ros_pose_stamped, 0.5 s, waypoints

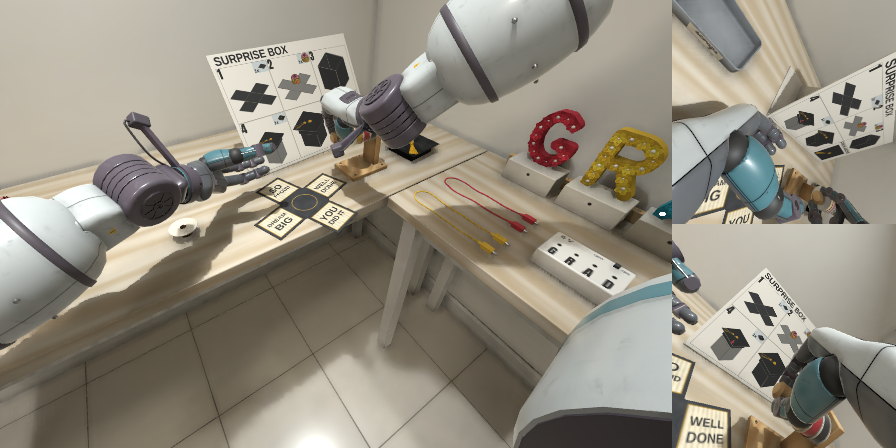R 734 -453 125, 46 -30 -84, 86 -8 50, 9, tips 23 38 153, 25 79 155, 9 56 78. L 762 -267 121, -8 -100 0, -71 5 70, 78, tips 22 -9 153, 30 -107 154, 5 -108 154. Camera 242 -52 436, 57 -46 -69, -63 -78 0
right_pose: {position: {x: 0.7335, y: -0.4533, z: 0.1250}, orientation: {x: 0.729, y: 0.622, z: 0.078, w: 0.274}}
right_gripper: {position: 0.0090}
right_thumb: {thumb_x: 0.0233, thumb_y: 0.0382, thumb_z: 0.1532}
right_index: {index_x: 0.0247, index_y: 0.0791, index_z: 0.1545}
right_middle: {middle_x: 0.0085, middle_y: 0.0561, middle_z: 0.0782}
left_pose: {position: {x: 0.7617, y: -0.2666, z: 0.1208}, orientation: {x: 0.642, y: -0.298, z: 0.248, w: 0.662}}
left_gripper: {position: 0.0783}
left_thumb: {thumb_x: 0.0218, thumb_y: -0.0087, thumb_z: 0.1529}
left_index: {index_x: 0.0296, index_y: -0.1073, index_z: 0.1543}
left_middle: {middle_x: 0.0054, middle_y: -0.1076, middle_z: 0.1545}

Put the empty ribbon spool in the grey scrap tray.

right_pose: {position: {x: 0.7368, y: -0.4615, z: 0.1185}, orientation: {x: 0.728, y: 0.622, z: 0.081, w: 0.274}}
right_gripper: {position: 0.0000}
right_thumb: {thumb_x: 0.0273, thumb_y: 0.0654, thumb_z: 0.1439}
right_index: {index_x: 0.0280, index_y: 0.0530, index_z: 0.1448}
right_middle: {middle_x: 0.0086, middle_y: 0.0562, middle_z: 0.0781}
left_pose: {position: {x: 0.7614, y: -0.2664, z: 0.1213}, orientation: {x: 0.641, y: -0.298, z: 0.248, w: 0.662}}
left_gripper: {position: 0.0781}
left_thumb: {thumb_x: 0.0218, thumb_y: -0.0090, thumb_z: 0.1529}
left_index: {index_x: 0.0295, index_y: -0.1073, index_z: 0.1543}
